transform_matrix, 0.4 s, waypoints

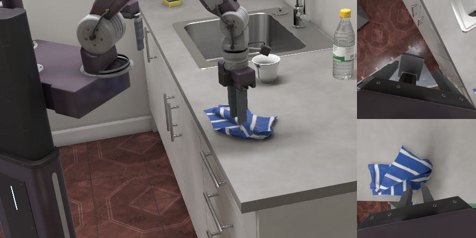R 159 -539 59, 0 0 -100, -51 -86 0, 28. L 342 -24 128, 0 0 -100, 0 -100 0, 110. Camera -1067 -1238 787, 72 52 -46, 55 -83 -9
right matrix: 0.862 -0.508 0.005 0.159 -0.508 -0.862 -0.001 -0.539 0.004 -0.002 -1.000 0.059; gripper: 0.028
left matrix: 1.000 0.000 -0.002 0.342 0.000 -1.000 0.001 -0.024 -0.002 -0.001 -1.000 0.128; gripper: 0.110

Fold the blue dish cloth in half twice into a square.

right matrix: 0.866 -0.500 0.002 0.156 -0.500 -0.866 -0.002 -0.540 0.003 0.001 -1.000 0.051
left matrix: 1.000 0.000 -0.001 0.343 0.000 -1.000 0.001 -0.024 -0.001 -0.001 -1.000 0.128
